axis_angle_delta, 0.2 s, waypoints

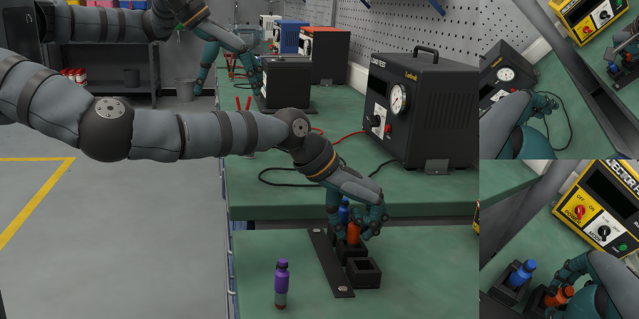R 669 -160 56, 9 0 -100, 100 0 9, 23, tips 15 27 124, 23 66 125, 7 66 125, -10 40 66, -22 39 59. L 466 69 249, 0 0 -100, -100 0 0, 96, tips 15 12 123, 21 -106 124, 4 -106 125, -13 -107 122, -28 -104 102. Camera 434 -775 426, 6 93 -36, 100 -6 1

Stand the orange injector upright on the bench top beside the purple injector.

right position: 0.0 0.0 0.0; gripper: 1.6; thumb: 0.0 0.4 0.0; index: 0.0 -0.5 0.0; middle: 0.0 -0.5 0.0; ring: 0.0 0.0 0.0; little: 0.0 0.0 0.0
left position: 0.0 0.0 0.0; rotation: 0.18 -0.95 -0.24 0.1
